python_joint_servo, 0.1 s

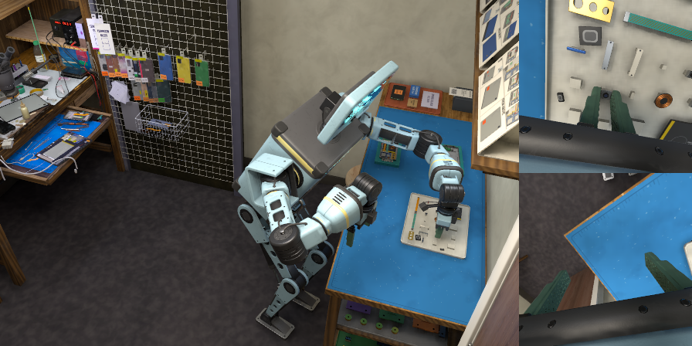R joints 131 51 -77 124 -70 104 -104, 389 -212 1057, 0 0 -100, 0 100 0, 110. L joints 108 27 -81 84 80 -94 74, 568 137 877, 0 1 -100, -30 95 1, 16. Torso joints 390. Base. Camera 850 -1358 2329, -47 60 -65, 79 61 0
right.servo_j([2.282, 0.891, -1.337, 2.163, -1.221, 1.821, -1.809])
right.gripper.move(0.110)
left.servo_j([1.883, 0.465, -1.407, 1.468, 1.400, -1.642, 1.293])
left.gripper.move(0.016)
torso.move(0.390)
base.move(0.000, 0.000, 0.000)

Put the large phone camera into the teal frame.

left.gripper.move(0.013)
